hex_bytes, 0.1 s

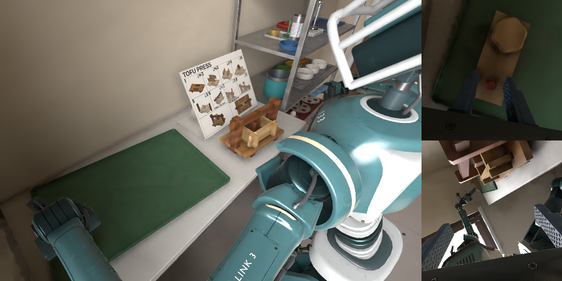R 449 472 797, -84 32 -45, 35 94 2, 110. L -315 561 262, -28 93 26, 68 0 73, 34. Base. Camera 1448, 2 64 76, 100 -3 0

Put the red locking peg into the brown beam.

800800800800800800000800800800800800800FFF800800800
